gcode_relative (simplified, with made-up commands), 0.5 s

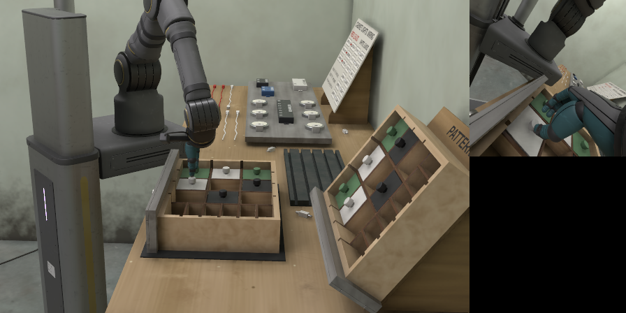R 38 -278 96, 5 18 -98, 57 80 18, 24, tips 13 21 104, 17 58 105, 4 58 105. Base. Camera -740 -1425 593, 59 74 -32, 79 -62 1

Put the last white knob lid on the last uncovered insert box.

G91 G1 X13.9 Y5.7 Z58.4 A-0.2 B0.6 C-2.0 S75.2
M100 (thumb) -0.2 -27.8 0.2
M100 (index) 0.8 27.9 0.2
M100 (middle) -0.1 27.5 0.2
